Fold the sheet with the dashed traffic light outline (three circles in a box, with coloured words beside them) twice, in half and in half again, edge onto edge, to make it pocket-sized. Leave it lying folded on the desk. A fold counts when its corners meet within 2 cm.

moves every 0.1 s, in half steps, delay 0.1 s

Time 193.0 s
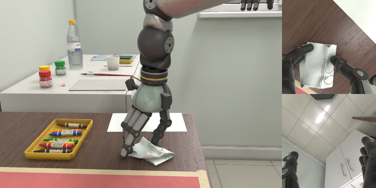C517 R606500524500600500424500435126t500425645i523574647m500574647r477574647e683422516 L505574408495600508582499558052t500511645i523461647m500441647r477410639e570478371

hold
L502506500500500500500t500503500
L502504500t500503499
L502504498500500500500t500504498
Lt500505498
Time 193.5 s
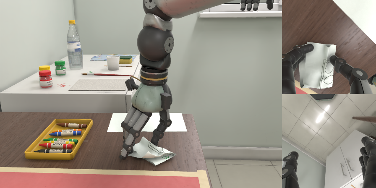C517 R606500524500600500424500435126t500425645i523574647m500574647r477574647e683422516 L505574408496600508582499558052t500511645i523461647m500441647r477410639e570478371

Lt500504499
Lt500500501m500499499
Lt500498501
Lm500498499
Lt500496501m500499500
Lt500494501
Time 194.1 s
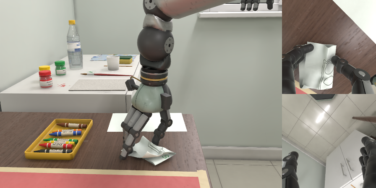C517 R606500524500600500424500435126t500425645i523574647m500574647r477574647e683422516 L505574409496600508582499558055t500513645i523461647m500440646r477410639e570478371

L502502498t500493501m500501501
Lt500493501
L502504498500500500500t500495500
Lt500499499
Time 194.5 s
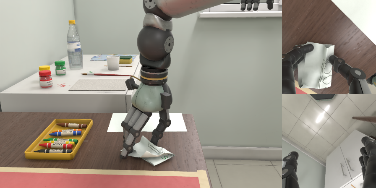C517 R606500524500600500424500435126t500425645i523574647m500574647r477574647e683422516 L505574409496600509582498557049t500508646i523461647m500441647r477410639e570478371

L501506496500500500500t500502497
Lt500507496
Lt500507496
L504502497t500504500m500499500
Lt500500502m500498500
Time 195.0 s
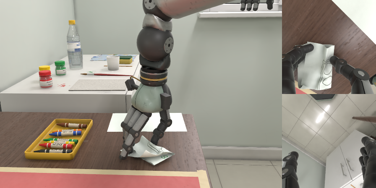C517 R606500524500600500424500435126t500425645i523574647m500574647r477574647e683422516 L504574409495600509582499557053t500513642i523461647m500442647r477410639e570478371

L502498500500500500500m500497500
Lm500496500
hold
Lt500498501m500500499
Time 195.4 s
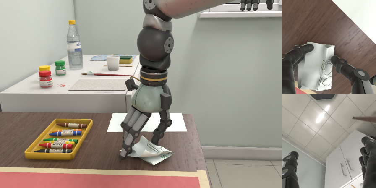C517 R606500524500600500424500435126t500425645i523574647m500574647r477574647e683422516 L504574409495600509582499557055t500512645i523461647m500439647r477410639e570478371

Lt500497501m500502500
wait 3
L504502499t500499499
Lt500501498
L504504497t500502498
Lt500504499
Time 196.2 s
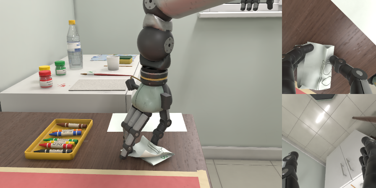C517 R606500524500600500424500435126t500425645i523574647m500574647r477574647e683422516 L505574409495600509582499557052t500510644i523461647m500441647r477410639e570478371

Lt500503500m500501500
Lt500501501
Lt500499501
Lt500498502m500504500
Lt500498502m500512501
Lt500498502
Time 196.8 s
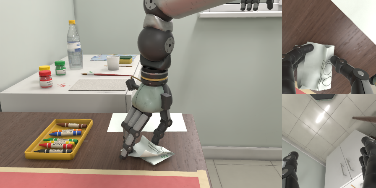C517 R606500524500600500424500435126t500425645i523574647m500574647r477574647e683422516 L505574409495600509582499557049t500511645i523461647m500444647r477410639e570478371

Lt500498502
Lt500499501
Lt500499499
Lt500500498
Lt500501496
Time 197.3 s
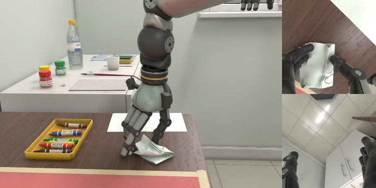C517 R606500524500600500424500435126t500425645i523574647m500574647r477574647e683422516 L505574409496600509582498557043t500511646i523461647m500450647r477410639e570478371

Lt500501495
Lt500501497
L504502499502500498500t500500501
hold
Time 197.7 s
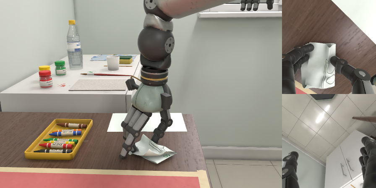C517 R606500524500600500424500435126t500425645i523574647m500574647r477574647e683422516 L504574409495600508582499557043t500512642i523461647m500451647r477410639e570478371

hold
hold
Lt500500501
L504504499498500500500
L504504499496498503500
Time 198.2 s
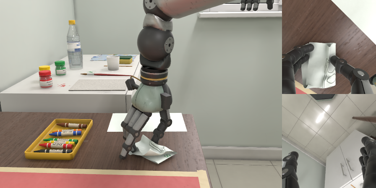C517 R606500524500600500424500435126t500425645i523574647m500574647r477574647e683422516 L504574409495600508582499557042t500511644i523461647m500451647r477410639e570478371

L506504499497498505500m500503500
L504504499497500507500
Lt500501501
Lt500502502
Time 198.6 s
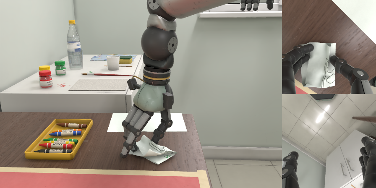C517 R606500524500600500424500435126t500425645i523574647m500574647r477574647e683422516 L505574409491599506582504558040t500511644i523461647m500453647r477410639e571478369

Lt500503502
L504502497t500503503
Lt500504503
L504504499498500500500
Lt500505502
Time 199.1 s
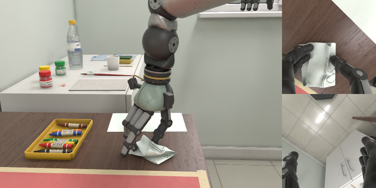C517 R606500524500600500424500435126t500425645i523574647m500574647r477574647e683422516 L505574409491599506581504558040t500511646i523461647m500453647r477410639e571478369

Lt500505501
Lt500506500
Lt500506499
Lt500506499m500499500
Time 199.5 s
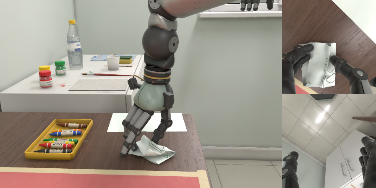C517 R606500524500600500424500435126t500425645i523574647m500574647r477574647e683422516 L505574409491599506581504558041t500512644i523461647m500453647r477410639e570478369

L504502499t500505500m500490500
Lt500503502m500489500
Lt500501503m500490499
Lt500499504m500492499
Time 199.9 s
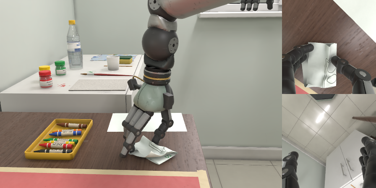C517 R606500524500600500424500435126t500425645i523574647m500574647r477574647e683422516 L505574409491599505581504558052t500513644i523461647m500443647r477410639e570478369

L504502499t500496503m500493500
Lt500496503
Lm500495500
Lt500499500
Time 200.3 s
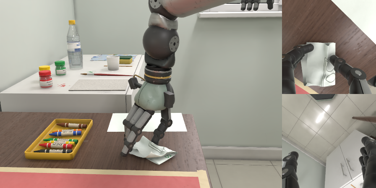C517 R607500525500600500424500435126t500425645i523574647m500574647r477574647e683422516 L505574409492599506582504558056t500509647i523461647m500435647r477410639e570478369

Lt500501498
Lt500505497
Lt500509497
Lt500509497
Lt500508498
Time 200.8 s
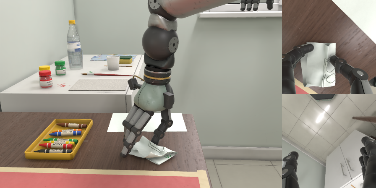C517 R606500524500600500424500435126t500425645i523574647m500574647r477574647e683422516 L505575409492599506581504558060t500512643i523461647m500434647r477410639e570478369

Lt500505501
Lt500499503
Lt500496503m500503500
Lt500492503m500505500
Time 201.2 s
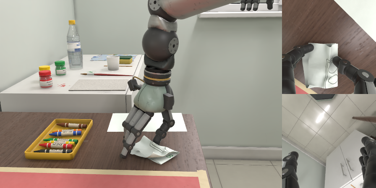C517 R606500524500600500424500435126t500425645i523574647m500574647r477574647e683422516 L505575408491599505581504558063t500515643i523461647m500434647r477410639e571478369

Lt500492503m500505500
Lt500491502m500504500
hold
Lt500497500
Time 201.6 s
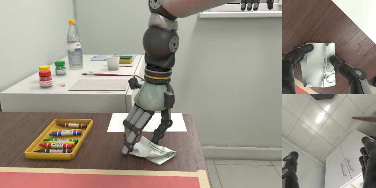C517 R607500524500600500424500435126t500425645i523574647m500574647r477574647e683422516 L505574409492599506582504558049t500507646i523461647m500440647r477410639e570478369

Lt500503499
Lt500509498
Lt500509498
Lt500508497
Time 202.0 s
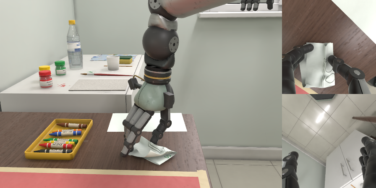C517 R606500524500600500424500435126t500425645i523574647m500574647r477574647e683422516 L505574409491599506581504558050t500508644i523460647m500441647r477410639e570478369

Lt500511499
Lt500509501
Lt500503504
Lt500494504
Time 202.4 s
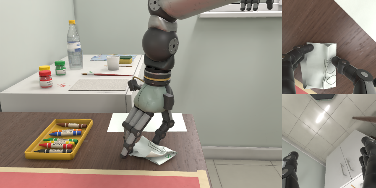C517 R606500524500600500424500435126t500425645i523574647m500574647r477574647e683422516 L505575408491599505581504558057t500516642i523461647m500441647r477410639e571478369

Lt500492503
hold
hold
hold
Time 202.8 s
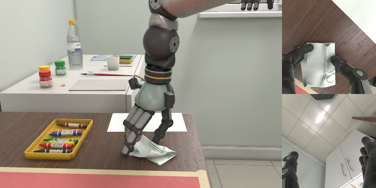C517 R607500525500600500424500435126t500425645i523574647m500574647r477574647e683422516 L505574409492599506582504558051t500510645i523461647m500441647r477410639e570478369

hold
hold
L500504498500500500500
L500504498502500498500
hold
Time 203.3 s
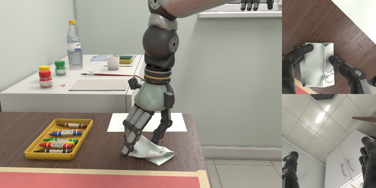C517 R606500524500600500424500435126t500425645i523574647m500574647r477574647e683422516 L505574409492600506582503558050t500508645i523461647m500441647r477410639e570478370

L500502498
L502502498
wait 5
L502504498500500500500
hold
L502502498500500500500
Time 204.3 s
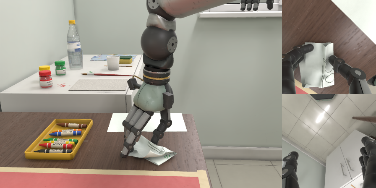C517 R606500524500600500424500435126t500425645i523574647m500574647r477574647e683422516 L505574409493600507582501558049t500508645i523461647m500441647r477410639e570478370

hold
hold
L502504498
hold
hold
L500502498
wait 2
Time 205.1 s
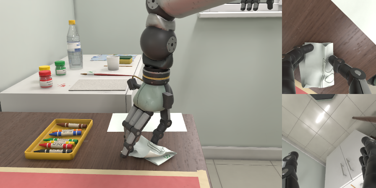C517 R606500524500600500424500435126t500425645i523574647m500574647r477574647e683422516 L505574409494600507582501558049t500508645i523461647m500441647r477410639e570478370

L502502498
hold
L502502498500500500500
hold
L502504498500500500500
hold
L501502496
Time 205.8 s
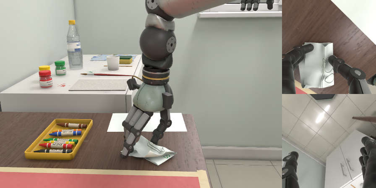C517 R606500524500600500424500435126t500425645i523574647m500574647r477574647e683422516 L505574409494600508582500557049t500507645i523461647m500441647r477410639e570478370

hold
hold
hold
hold
L502504498500500500500
hold
L502502498500500500500
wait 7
L501504496500500500500
L499504496502500498500
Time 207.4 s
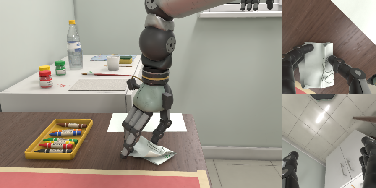C517 R606500524500600500424500435126t500425645i523574647m500574647r477574647e683422516 L505574409495600508582500557049t500507645i523461647m500441647r477410639e570478370

L502502498
L502502498
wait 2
L502504498
hold
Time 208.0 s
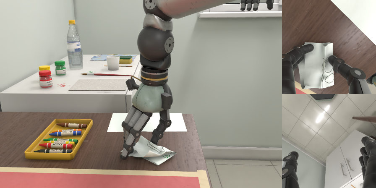C517 R606500524500600500424500435126t500425645i523574647m500574647r477574647e683422516 L505574409496600509582498557049t500507645i523461647m500440647r477410639e570478371

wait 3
L502504498502500498500
hold
L502504498
hold
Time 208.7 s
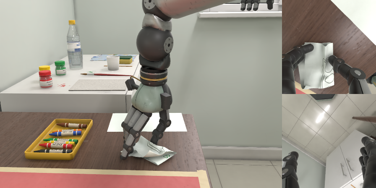C517 R606500524500600500424500435126t500425645i523574647m500574647r477574647e683422516 L505574409496600509582498557049t500507645i523461647m500441647r477410639e570478371

Lm500501501
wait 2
Lt500498500m500511501
Lt500497498m500512501
Lt500496496
Lt500496494
Lt500499497
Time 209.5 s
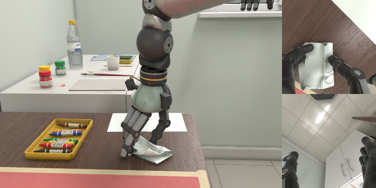C517 R606500524500600500424500435126t500425645i523574647m500574647r477574647e683422516 L504574409496600509582498557043t500505643i523461647m500444647r477410639e570478371

Lt500501500
Lt500502502
hold
hold
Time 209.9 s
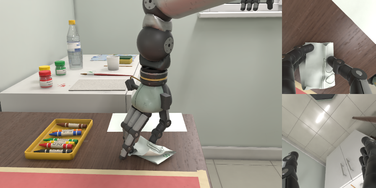C517 R606500524500600500424500435126t500425645i523574647m500574647r477574647e683422516 L504574408496600509582499557044t500506643i523461647m500444647r477410639e570478371

hold
L504500499
L504498499
L504496499
L504494501m500509500
L504494501m500508500
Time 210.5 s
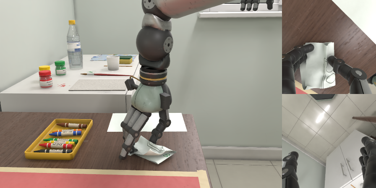C517 R606500524500600500424500435126t500425645i523574647m500574647r477574647e683422516 L504574408496600509582498557040t500506643i523461647m500448647r477410639e570478371

hold
hold
hold
Lt500515501m500491500
Lm500490500
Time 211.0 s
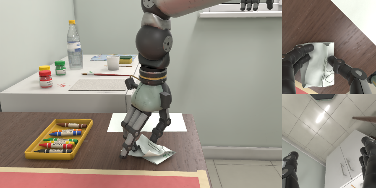C517 R606500524500600500424500435126t500425645i523574647m500574647r477574647e684422516 L505574409497599510582497557035t500507643i523461647m500453647r477410639e570478371

Lt500515501m500490500
Lt500512501m500492500
Lm500493500
Lm500494500
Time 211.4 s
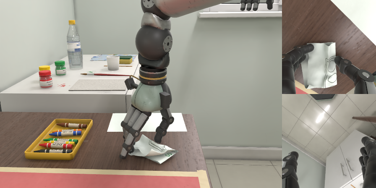C517 R606500524500600500424500435126t500425645i523574647m500574647r477574647e684422516 L505574409497599510582497557064t500523645i523461647m500441647r477410639e570478371

Lm500494499
Lt500501500m500494499
Lm500494499
Lm500496500
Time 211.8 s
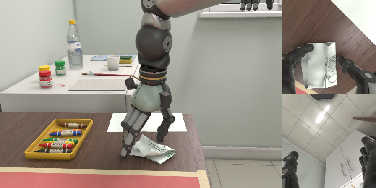C517 R606500524500600500424500435126t500425645i523574647m500574647r477574647e684422516 L505574409497599510582497557076t500526645i523461647m500432646r477410639e570478371

hold
hold
L502488500498500502500
L502478498
L502476498498500502500
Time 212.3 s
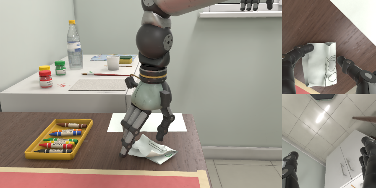C517 R606500524500600500424500435126t500425645i523574647m500574647r477574647e684422516 L504572409496600509582498557077t500526645i523461647m500431647r477410639e570478370

L504480497
L504480501
L504480501
L502482500
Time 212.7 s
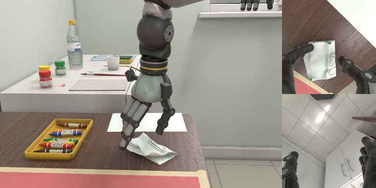C517 R606500524500600500424500435126t500425645i523574647m500574647r477574647e684422516 L505568408496600509582499557077t500526645i523461647m500431647r477410639e570477369

L502488500
L502492502
hold
hold
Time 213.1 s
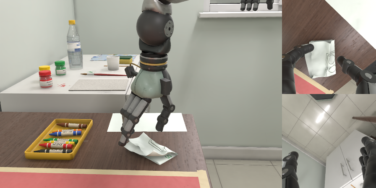C517 R606500524500600500424500435126t500425645i523574647m500574647r477574647e684422516 L504566409496600509582499557077t500526645i523461647m500431647r477410639e570476369

hold
L507490482
L508484466
L507480460
L508482464
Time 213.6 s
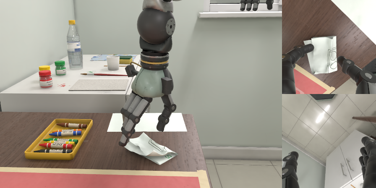C517 R606500524500600500424500435126t500425645i523574647m500574647r477574647e684422516 L505564404496600509582499557077t500526645i523461647m500431647r477410639e572476365

L508490478
L505494493
L502496500
hold
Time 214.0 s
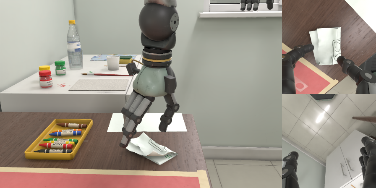C517 R606500524500600500424500435126t500425645i523574647m500574647r477574647e684422516 L506563400496600509582499557077t500526645i523461647m500431647r477410639e573476363

Lt500492500i500490500m500504500
L504498499i500485499m500515503
Li500484499m500516503
Li500484498m500516502
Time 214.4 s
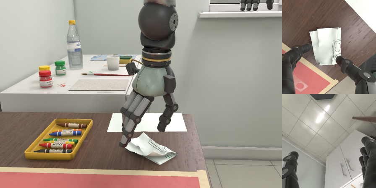C517 R606500524500600500424500435126t500425645i523574647m500574647r477574647e684422516 L506563400496600509582499557063t500520645i523451646m500439648r477410639e573476363

Li500487498m500516501
Li500490499m500516501
Li500493499m500516500
Li500494500m500516499
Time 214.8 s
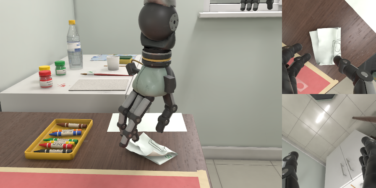C517 R606500524500600500424500435126t500425645i523574647m500574647r477574647e683422516 L506563400496600509582499557042t500518645i523436645m500458650r477410639e573476363

Li500494499m500516498
Li500495499m500514497
Li500495499m500510497
Lm500506498
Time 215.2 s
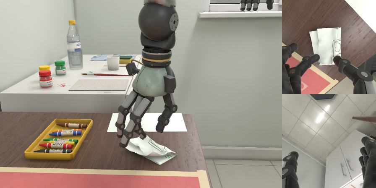C517 R606500524500600500424500435126t500425645i523574647m500574647r477574647e683422516 L506563400496600509582499557024t500518645i523429644m500476648r477410639e573476363

Li500496500
L500498500500498500500i500496500m500501500
L487504506500494502500i500496499
L472512511500490502500i500495499
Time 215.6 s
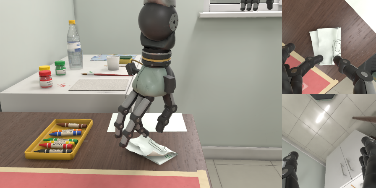C517 R606500524500600500424500435126t500425645i523574647m500574647r477574647e684422516 L505563400496600509581499558020t500518645i523424644m500480646r477410639e572476364

L464516515500488500500i500495498
L464516513498488500500i500495499
L464514513498488502500i500495498
L468512512498488502500i500496499
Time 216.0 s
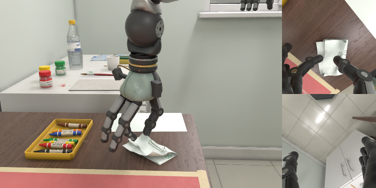C517 R606500525500600500424500435126t500425645i523574647m500574647r477574647e683422516 L496567403495600508576499565020t500518645i523418642m500480646r477410639e568477377

L481506507500492502500i500495498
Li500496498
Li500496498
hold
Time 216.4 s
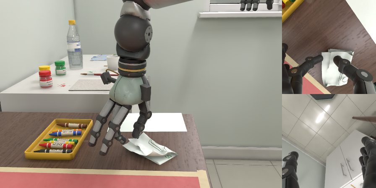C517 R606500524500600500424500435126t500425645i523574647m500574647r477574647e684422516 L492568404494600507573500569020t500518645i523413640m500480646r477410639e567478381

L504498499
L504502499
L505508495
L505510495
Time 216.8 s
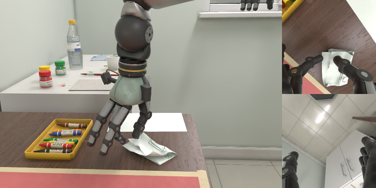C517 R606500525500600500424500435126t500425645i523574647m500574647r477574647e684422516 L492569404493600507573500569020t500518645i523410639m500480646r477410639e567479381

L504512497
L502512502
L504512501
L504508499
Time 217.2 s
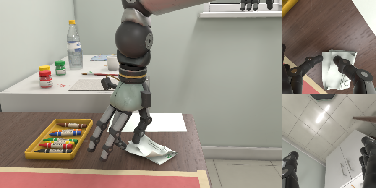C517 R606500524500600500424500435126t500425645i523574647m500574647r477574647e684422516 L492573404493600507573500568020t500518645i523410639m500480646r477410639e567480382

L504506499
hold
hold
hold
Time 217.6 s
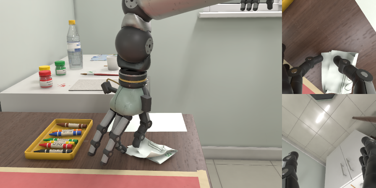C517 R606500524500600500424500435126t500425645i523574647m500574647r477574647e684422516 L492574404493600507573500569020t500518645i523410639m500480646r477410639e567481382

L504500499
L504502499
L504502501
L504504501
hold
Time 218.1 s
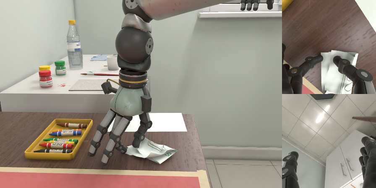C517 R606500524500600500424500435126t500425645i523574647m500574647r477574647e683422516 L492574404493599508573500569020t500517644i523410639m500480646r477410639e567481382

Lm500501500
Lm500502501
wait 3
L504504501498500500500
L504504501496500503500
hold
